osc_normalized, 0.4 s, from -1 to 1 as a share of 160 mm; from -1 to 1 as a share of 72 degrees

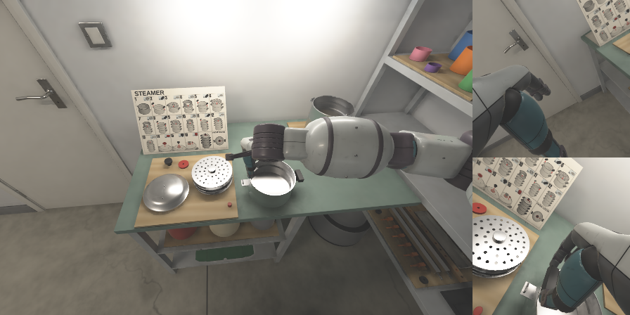R 627 -119 146, 0 -1 -100, 100 -2 0, 29, tips 21 24 153, 23 90 155, 9 56 79. L 499 665 263, 0 0 -100, -100 0 0, 119, tips 21 14 152, 30 -130 154, 6 -130 154. Base. Head -8 47. Camera 184 -10 683, 67 -10 -73, -14 -99 0

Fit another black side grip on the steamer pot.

[-0.007, 0.019, -0.075, 0.000, 0.000, 0.000, 0.77, 0.009, 0.000, 0.001, -0.001, 0.004, 0.006, 0.000, 0.000, 0.000, 0.000, 0.000, 0.000, 0.000, 0.000, 0.000, -1.00, 0.000, 0.000, 0.000, 0.000, 0.000, 0.000, 0.000, 0.000, 0.000, 0.000, 0.000, 0.000, 0.000, 0.000]
